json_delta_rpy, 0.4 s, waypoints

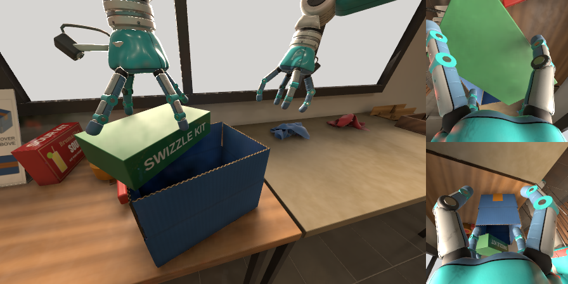R 487 -309 245, -6 25 -97, -85 49 18, 100, tips 0 -57 123, 57 0 123, 0 56 123, -57 0 123. L 440 14 254, 1 1 -100, 71 70 1, 126, tips 0 73 123, 95 0 109, 0 -73 124, -95 0 109. Base. Head -16 30. Camera 163 -25 346, 83 -24 -50, -27 -96 0

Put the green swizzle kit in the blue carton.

{"right": {"thumb": {"thumb_x": 0.0, "thumb_y": -0.9, "thumb_z": -0.1}, "index": {"index_x": 0.7, "index_y": 0.0, "index_z": -0.2}, "middle": {"middle_x": 0.0, "middle_y": 0.3, "middle_z": 0.0}, "ring": {"ring_x": -0.3, "ring_y": 0.0, "ring_z": 0.0}}, "left": {"position": {"x": -0.1, "y": -0.9, "z": -6.5}, "rotation": {"roll": 0.0, "pitch": -0.6, "yaw": 0.0}, "thumb": {"thumb_x": 0.0, "thumb_y": -0.1, "thumb_z": 0.0}, "index": {"index_x": 2.0, "index_y": 0.0, "index_z": -1.9}, "middle": {"middle_x": 0.0, "middle_y": 0.1, "middle_z": 0.1}, "ring": {"ring_x": -1.8, "ring_y": 0.0, "ring_z": -1.9}}, "base": {"forward": 0.1, "left": 0.0, "turn_left": 0.0}}
